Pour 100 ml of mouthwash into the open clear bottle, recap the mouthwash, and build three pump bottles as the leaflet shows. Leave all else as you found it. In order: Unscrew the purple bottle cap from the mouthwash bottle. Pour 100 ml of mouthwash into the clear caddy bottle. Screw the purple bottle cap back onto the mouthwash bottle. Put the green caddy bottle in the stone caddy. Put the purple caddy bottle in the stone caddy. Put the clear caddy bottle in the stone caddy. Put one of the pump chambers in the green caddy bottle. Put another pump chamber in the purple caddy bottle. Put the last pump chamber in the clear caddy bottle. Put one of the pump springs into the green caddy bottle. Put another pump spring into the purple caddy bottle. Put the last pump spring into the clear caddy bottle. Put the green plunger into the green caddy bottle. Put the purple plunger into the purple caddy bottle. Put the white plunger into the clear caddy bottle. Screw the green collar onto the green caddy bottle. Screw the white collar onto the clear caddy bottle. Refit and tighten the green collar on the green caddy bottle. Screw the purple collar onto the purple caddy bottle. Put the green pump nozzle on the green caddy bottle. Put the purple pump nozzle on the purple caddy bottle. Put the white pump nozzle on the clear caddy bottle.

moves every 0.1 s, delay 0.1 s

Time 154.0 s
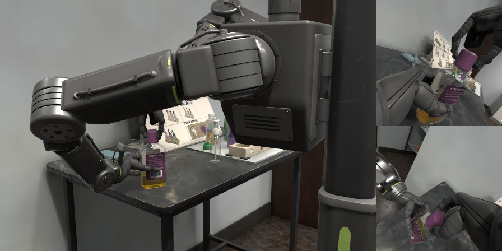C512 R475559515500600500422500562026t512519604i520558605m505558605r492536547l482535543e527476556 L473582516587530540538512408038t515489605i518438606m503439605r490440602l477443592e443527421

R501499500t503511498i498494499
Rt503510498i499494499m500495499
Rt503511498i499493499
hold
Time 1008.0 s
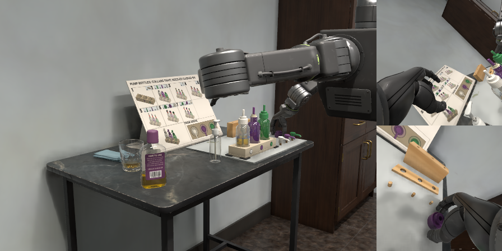C512 R595592657500600500452500588039t512513604i520565605m505565605r492534555l482533550e670506645 L520542570492577564509564424025t506479604i517421605m505463553r491464547l482465542e519514451

Rt500504500i500495500m500495500
Rt500503500m500497500
Rt500503500
Rt501505499i499497499
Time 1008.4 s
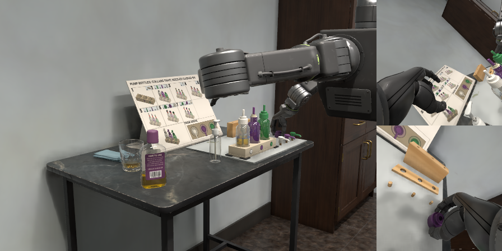C512 R595592658500600500452500588031t512517604i520560605m505560605r492534555l482533550e670506645 L520542570492577564509564424025t506479604i517421605m505463553r491464547l482465542e519514451

Rt502524493i498487497m500489496r500500498l500501499
Rt504534487i498483494m499484493l500500498
Rt503529489i498484495m499485494r500500497l501500498
Rt503527491i498485496l501500498
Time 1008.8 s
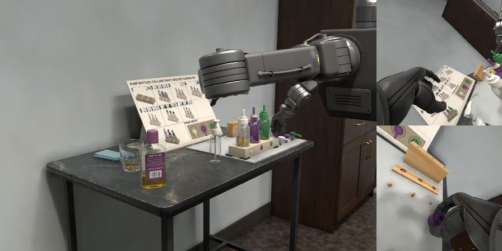C512 R595592658500600500452500588025t513520604i520558605m504559604r492534553l482533548e670506645 L520542570492577564509564424025t506479604i517421605m505463553r491464547l482465542e519514451

Rt502522493i498488497m500489497r500500498l501501498
R499494497500498500500t501517496i499491498m501492498r500500498l500500498
R495484491500494500500t501513497i499493499m501494499r500500498l500500498e509503499
R489473484500488500500t500509498i500495499m501495499r500500498l500500498e514505497
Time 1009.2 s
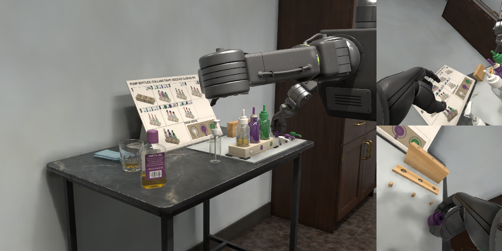C512 R595590657500600500450500587027t512519604i520558605m505559605r492534551l482533545e670506645 L520542570492577564509564424025t506479604i517421605m505463553r491464547l482465542e519514451

R484465476500482500500t500507499i500496499m500496499r500500498e515505497
R481461470500478500500t500505499i500497499m500497499r500501498l500501499e510500497
R479459466500476500500t500505499
R477458465500475500500t501504499i499499499m500498499r500502500l500501500
